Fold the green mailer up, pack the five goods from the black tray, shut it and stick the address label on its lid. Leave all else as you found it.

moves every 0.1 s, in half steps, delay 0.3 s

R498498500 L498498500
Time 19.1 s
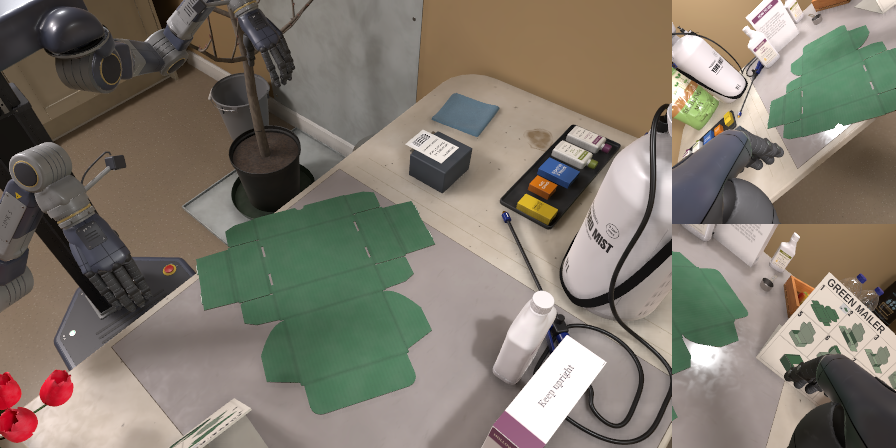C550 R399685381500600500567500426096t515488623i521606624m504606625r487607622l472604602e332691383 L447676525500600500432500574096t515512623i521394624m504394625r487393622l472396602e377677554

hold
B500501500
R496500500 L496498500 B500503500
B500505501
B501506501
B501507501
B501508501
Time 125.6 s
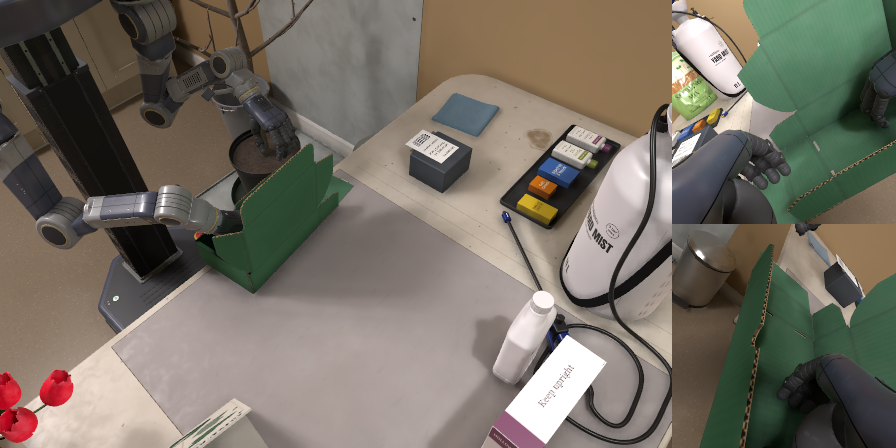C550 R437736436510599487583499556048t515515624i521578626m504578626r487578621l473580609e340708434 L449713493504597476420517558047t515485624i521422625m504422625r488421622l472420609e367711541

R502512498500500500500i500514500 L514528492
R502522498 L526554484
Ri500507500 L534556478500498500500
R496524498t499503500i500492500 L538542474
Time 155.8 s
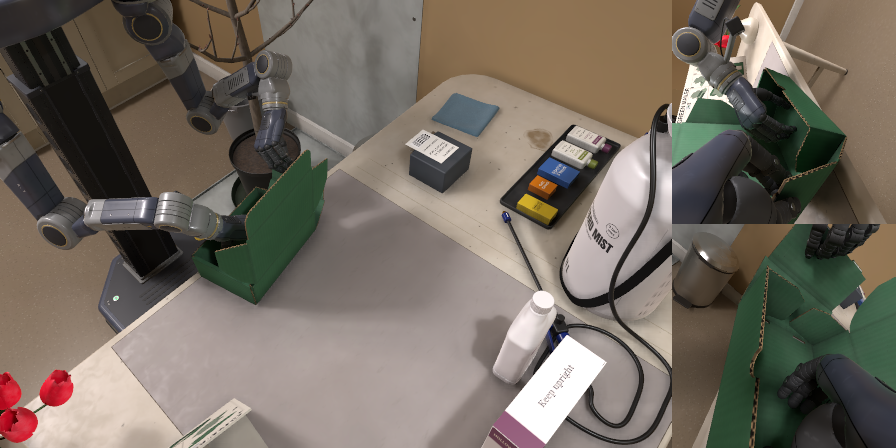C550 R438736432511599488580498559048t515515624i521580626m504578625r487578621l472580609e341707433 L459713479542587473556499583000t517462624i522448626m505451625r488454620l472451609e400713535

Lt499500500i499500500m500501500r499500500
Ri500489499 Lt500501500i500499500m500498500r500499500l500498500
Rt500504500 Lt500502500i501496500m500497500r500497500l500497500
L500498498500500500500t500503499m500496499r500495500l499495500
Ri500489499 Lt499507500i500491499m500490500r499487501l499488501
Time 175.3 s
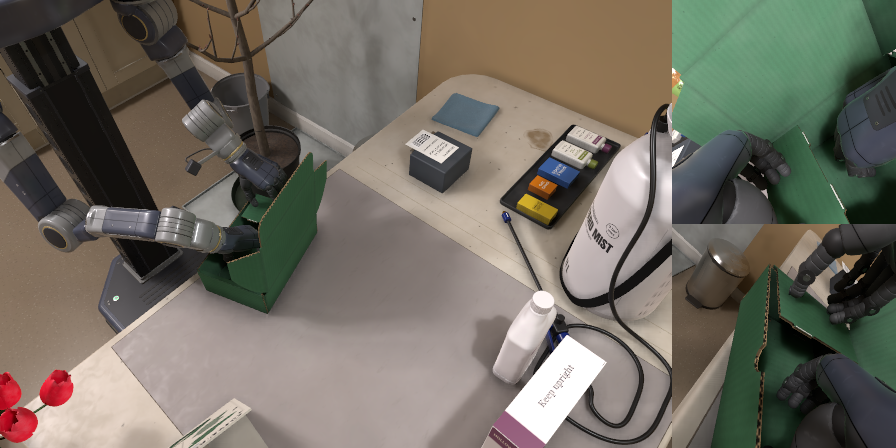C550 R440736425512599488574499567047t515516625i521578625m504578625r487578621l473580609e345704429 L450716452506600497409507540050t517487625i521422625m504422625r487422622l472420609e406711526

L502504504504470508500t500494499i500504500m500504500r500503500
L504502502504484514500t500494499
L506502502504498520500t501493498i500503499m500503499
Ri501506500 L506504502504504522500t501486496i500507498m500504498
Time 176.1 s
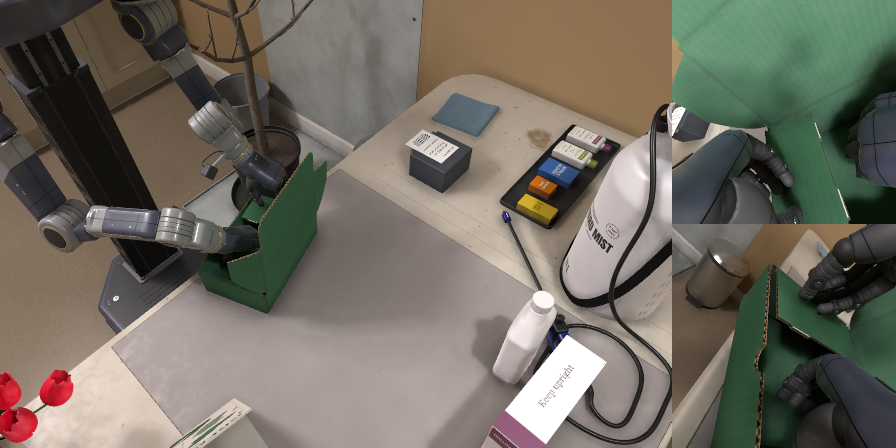C550 R440736425512599488574499567047t515516625i521578625m504578625r487578621l473580609e345704429 L450717453489599502402488518016t516468623i521437624m504436624r487435622l472432610e414708519

L504500504504534506500i500488504m499492503
Ri502506502 L506502502502534506500i500488504m500492503
Rt501500501 L508502502502534506500t500505501i500490502m500493502
Ri502505502 L508504504504536506500m500494502
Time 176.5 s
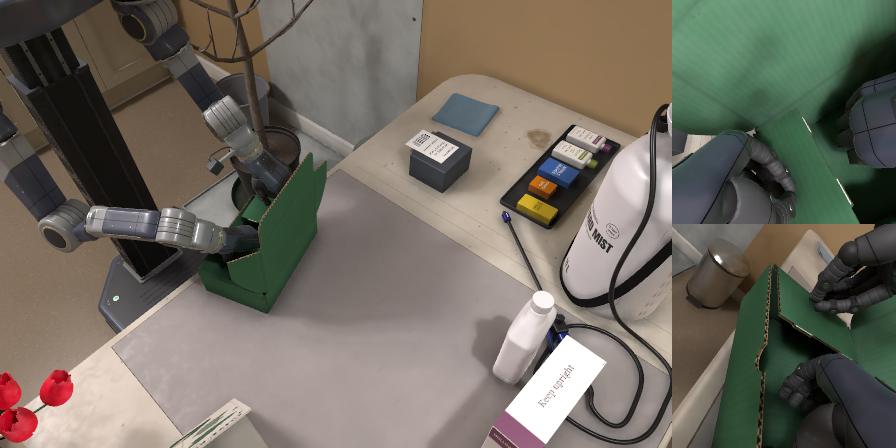C550 R440736425512599488574499567048t515515624i521578624m504578625r487578621l473580609e345704429 L451717454480598509409478536001t516458620i521443623m504441623r487435622l472432610e417707519

L508504504504536506500i500493501
L508504502502534504500e518492510
L508506502502534504500m500495502
L508506502500534502500
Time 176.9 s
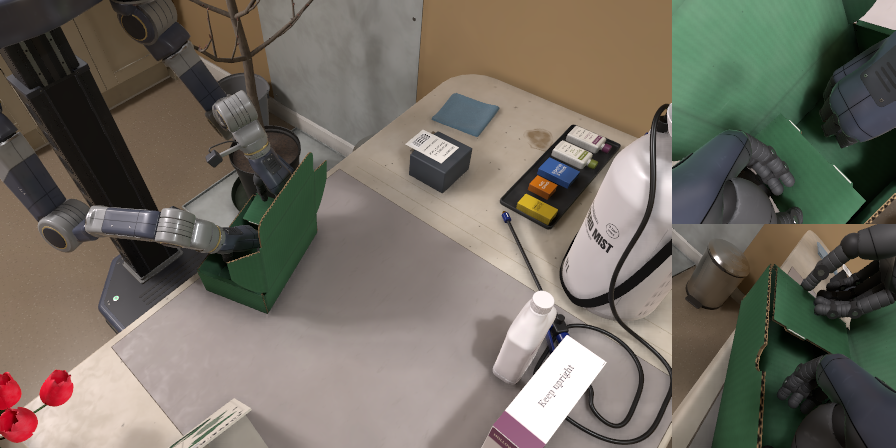C550 R440736425512599489574498567047t515516624i521578625m504578625r487578621l473580609e345704429 L451717455479596517423473558020t515471624i521435625m504436625r487435622l472432610e419706520

L508506500500534500500i501496501
L510506500500536500500
L510506500500536500500
L510506500500536500500i500496501
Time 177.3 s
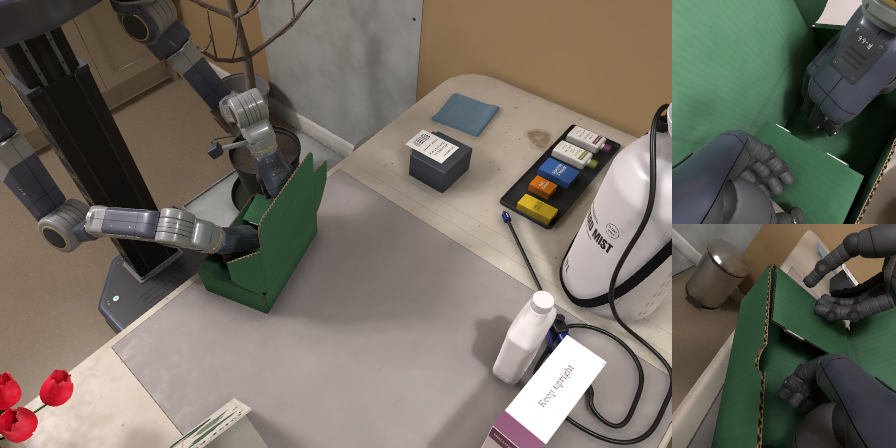C550 R440736425512599489574498567047t515516625i521578626m504578625r487578621l473580609e345704429 L453717456482596523441471575021t515471624i521434626m504436625r487435622l472432610e422704522

L508506500500536500500i500497501
L508506502500534500500
L508506502500534500500m499494502
L508506500500534500500
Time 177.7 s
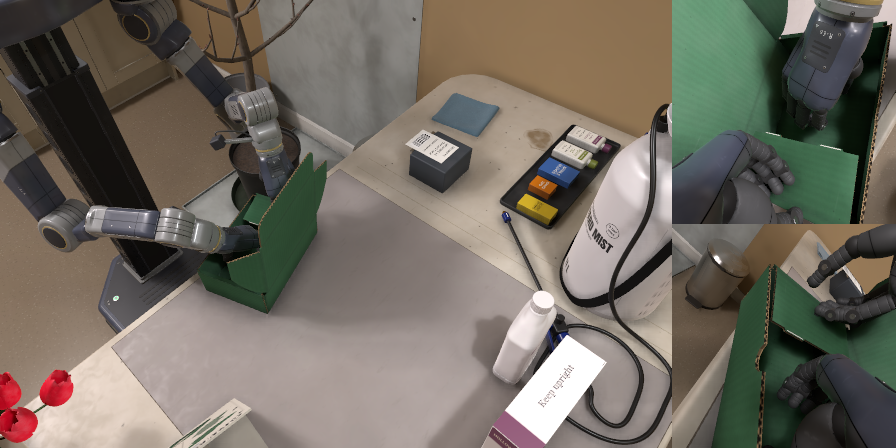C550 R440736425512599489574498567047t515516625i521578626m504578625r487578621l473580609e345704429 L454717456489596527464471589021t515471624i521434626m504436625r487435622l472432610e425703522

L508508500498536500500i500498500
Ri502505500 L508508500498536500500i500499500m500495502
L506508500498534500500
L506508498498534500500
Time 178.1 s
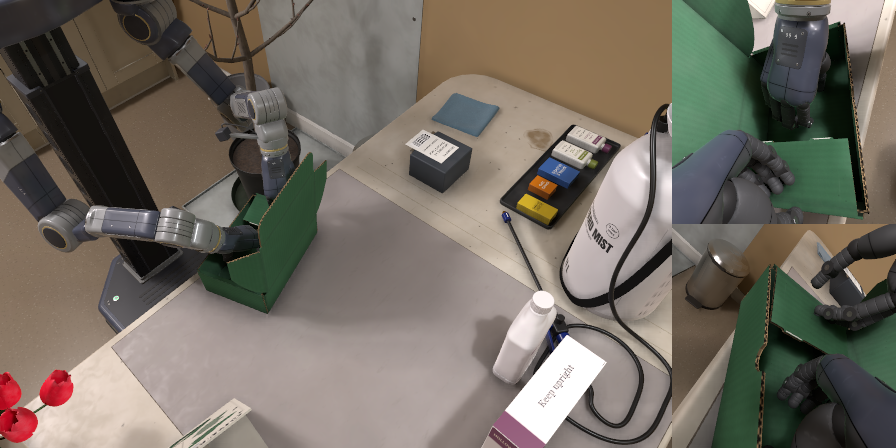C550 R440736425512599489574498567047t515516625i521578626m504578625r487578621l473580609e345704429 L456717456496596529489471595021t515471624i521434626m504435625r487435622l472432610e428701523

L506508498496536500500i499499500
L508506500496536500500
Ri502504501 L508508502496532500500
L508514502488524500500i500500501
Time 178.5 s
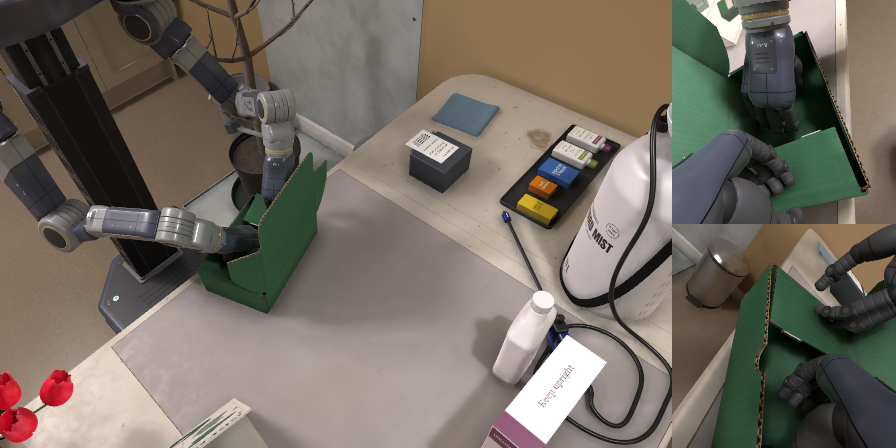C550 R440736425512599488574499567047t515516624i521578625m504578625r487578621l473580609e345704429 L457717455504596527515473595020t515471624i521435626m504435625r487435622l472432610e430700523

L510520504478514498500m500496502
L510528504472506496500
L508536504472502496500m500499501
Rt501500500i502504502 L506542502476500494500i499500500m500503499
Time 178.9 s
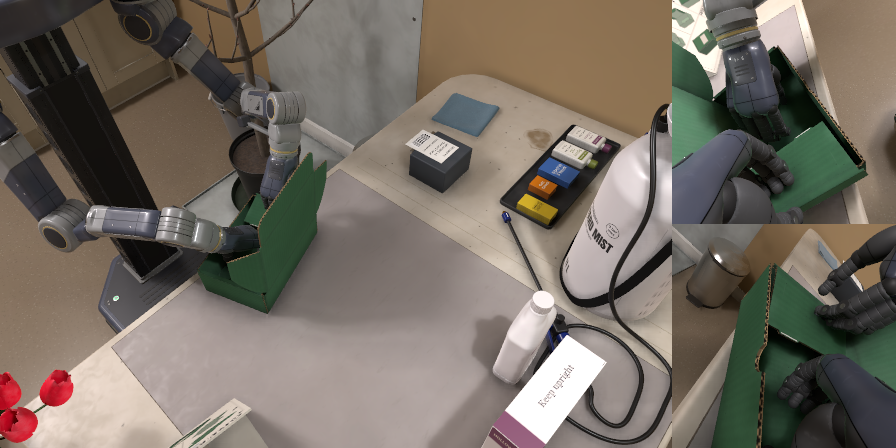C550 R440736425512599488574499567047t515516624i521578625m504578625r487578621l473580609e345704429 L458718455509598519537479591021t515471624i521434626m504434625r487435622l472432610e431699524

L502544500482500490500i500501499m500504498
L500544500488500488500i500503499
L498544502492500488500m500503499
Ri501505501 L496538506496500488500t500498500i500503499
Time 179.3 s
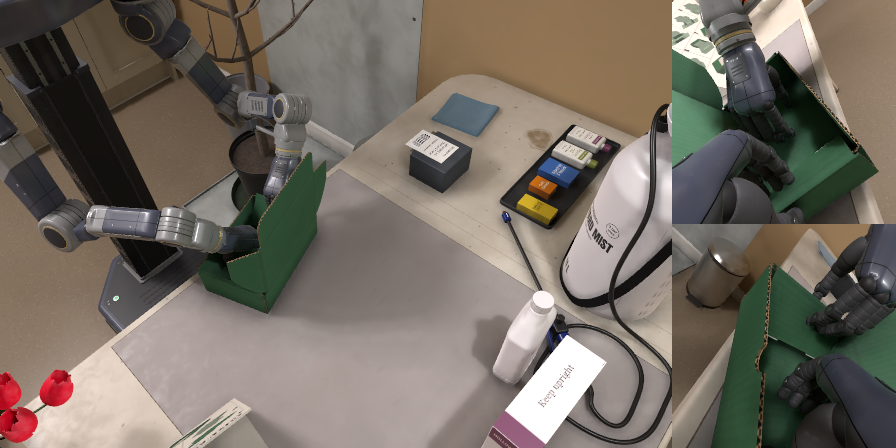C550 R440736425512599488574499567047t515516625i521578625m504578625r487578621l473580609e345704429 L459724455512599498540497592024t515472624i521433626m504432627r487435622l472432610e422705529

L494528508498500490500i500503499
L496516506t500498500i500503499m500502499
Rt500500499 Li500504499
hold
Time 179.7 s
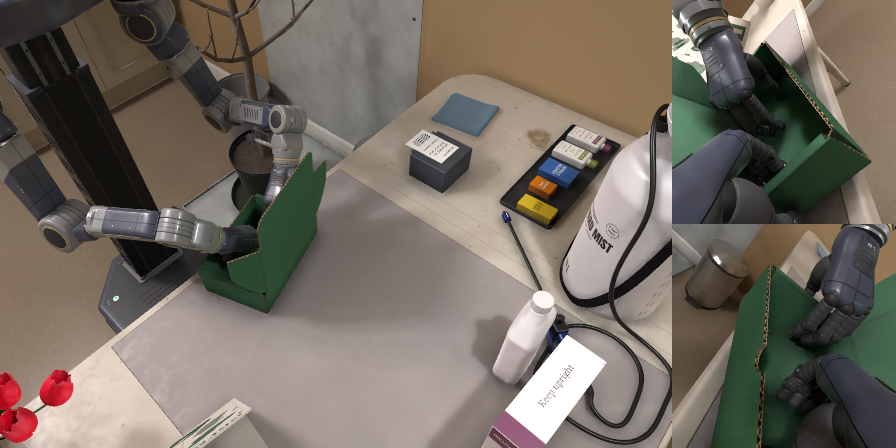C550 R440736425512599489574498567047t516516624i521577626m504578625r487578621l473580609e345704429 L459733455520598491540500592022t515472624i521434626m504435626r487435622l472432610e412709531

Ri501505500 Li500505499
Rt500500501 Lt501493498r500505500l500505500
Lt502479493i500511497m500506498
Lt504468487i500517495m501509497
Rt499499500 Lt504465484i499520493m501511496r501507497
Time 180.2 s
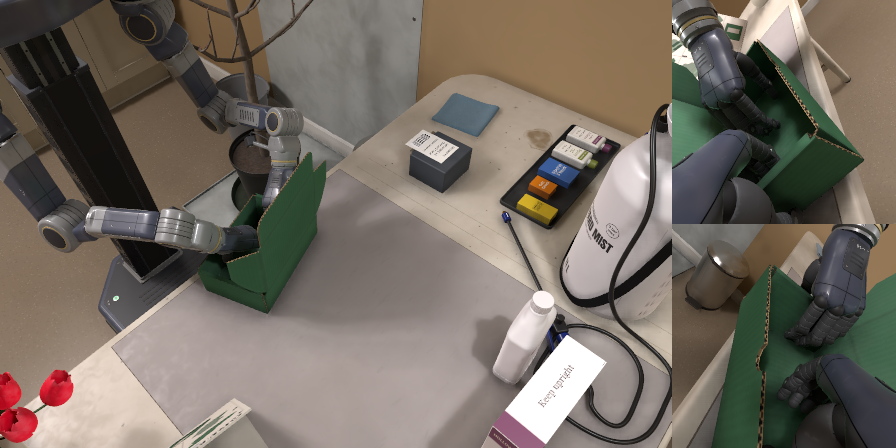C550 R440736425513599489574498567047t515516624i521578625m504578625r487578621l473580609e345704429 L458734455522597490540500592022t515472625i521434625m504434625r487435622l472432610e410710532

Ri502504501 Lt504466485i499520493r501508497
Ll500501500
Li500514495r501504499
Lt504472487i500511496m500504499l500502500
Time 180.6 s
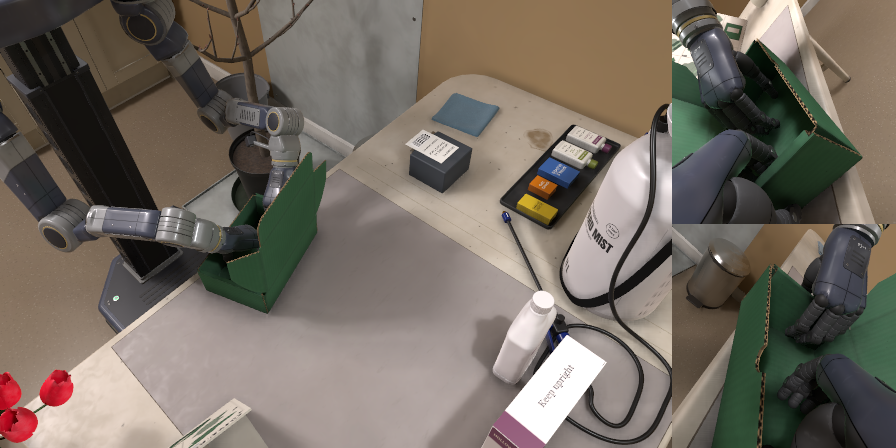C550 R440736425512599488574499567047t515516624i521578625m504578625r487578621l473580609e345704429 L459734455522597490540500592014t515466623i520437625m504437624r487438622l472437609e410710532

Rt500501500
Lr500503499
Ri502507501 L496500494498500498500t503476488i500510496
Rt500502500 L500496494490500488500t502481492i500507498m500502499r500502499
L506494494480498476500t502485494i500504498
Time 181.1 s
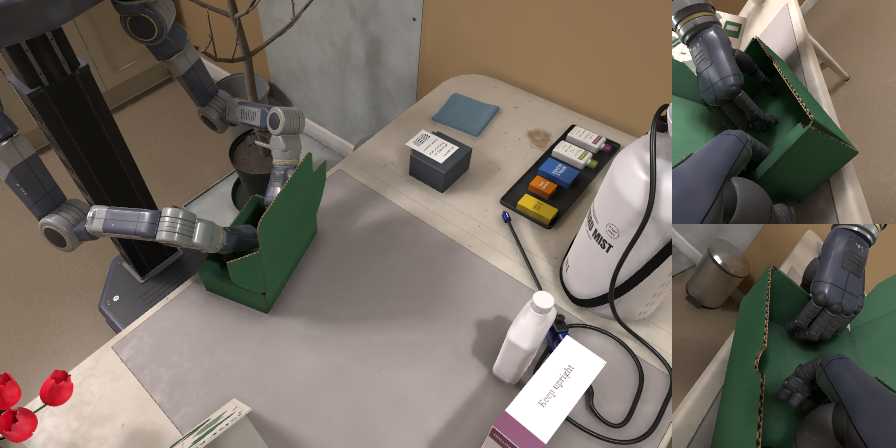C550 R440736425512599489574499567047t515515624i521576625m504578625r487578621l473580609e345704429 L459735456522597491540500592004t515461622i520443623m504442623r488442621l472439609e410710532

L510492494476498470500t501488496i500503500m500501500r500501500
L510492494476498468500t499491497i500502500
Rt500500501 L510494494478498466500t497492497i500501500m500501499
Ri503506502 L510498496480496464500t496492497m500501499
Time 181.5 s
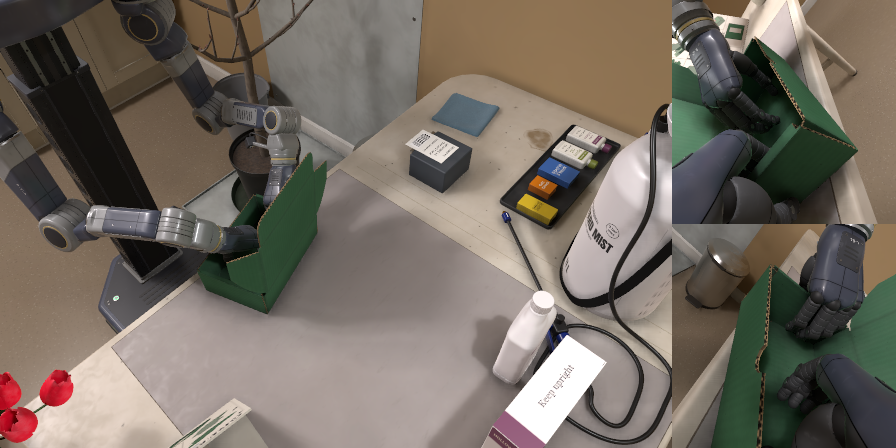C550 R440736425512599488574499567047t515516624i521577625m504578625r487578621l473580609e345704429 L460734456530594484540503592004t516462623i521442624m504441623r488441621l472439609e404712533

Ri503505502 L508500496484496468500t496493498i499500500l501501500
L508504498486496474500t497494498
Rt500499500i504505501 L506510498490498482500t498493498i500501500m500502500r500503499l501502499
Rt500498500 L504514498l500502499
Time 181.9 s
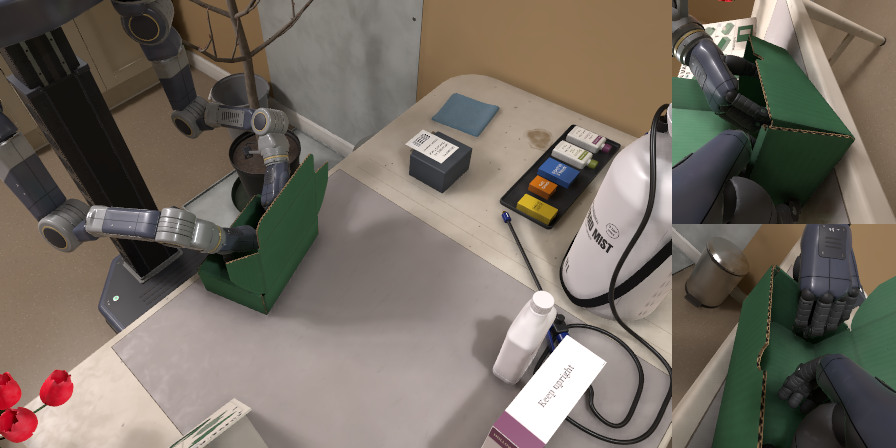C550 R440736424512599488574499567046t515517625i520578625m504578625r487578621l473580609e345704429 L462734455552580471540508591006t517463623i521442624m504441623r488440621l472439610e389714532

Ri504505500 L504520498i500502499
L504524500498500496500l499500500
Rt500497500 L504524500t502491497m500500501r500501500
Ri504504500 L506524500l500501500
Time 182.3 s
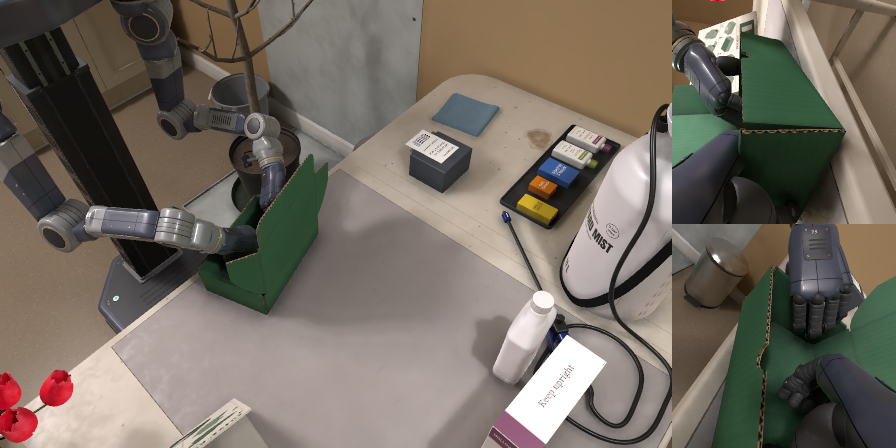C550 R440736424513599488574498567046t515518625i521578626m504578625r487578621l473580609e345704429 L463734454561572467539509591006t515463623i521442624m504441624r488441621l473439609e382714532

hold
Ri504503500 Lt502492498m500501499
Rt500496500 Lt501494499i500501500l500501500
Ri503502501 Lt501498500m500501500r500501500
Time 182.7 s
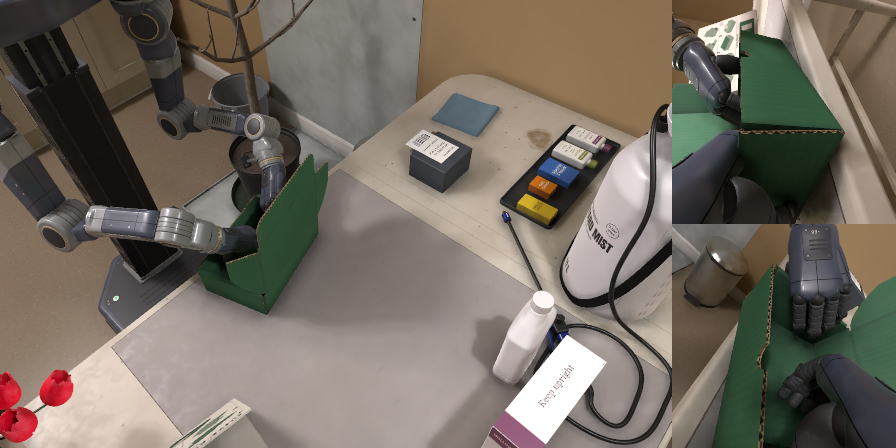C550 R440736424512598488575499567046t515517625i521579625m504578625r487578621l473580609e345704429 L463734454561572467539509592006t514463623i520442624m504441625r487440622l473439609e382714532

Rt501496500 Lt500501500i500499500m500499501r500499500l500499500
Rt501496500i503501501 Lt500502500i500498500m500498501r500498500l500498500
Lt500503500i500496500m500496500r500496500l500497500
Ri502501501 Lt500504500i500495500m500495500r500495500l500495500
Li500497500
Lt501504500i500497501m500497500r500496500l500495500
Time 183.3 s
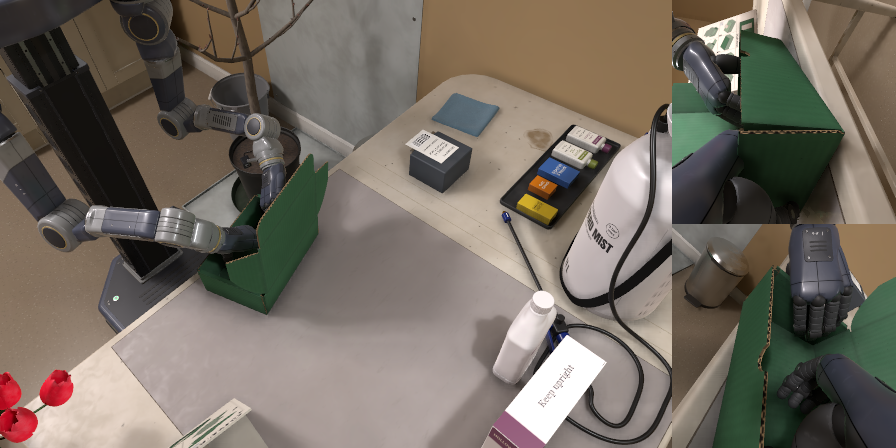C550 R440736425513599488574499567048t514515624i522579625m504578625r487578621l473580609e345704429 L463734454560573467539509592010t514465624i520441624m504439625r487438622l473437610e382714532

Rt502498500 Lt501504500i500498501m500498500r500498500
Ri502501501 Lt501504501i500497501
Rt502499500 L504518500
Ri502500501 L502498500502504498500
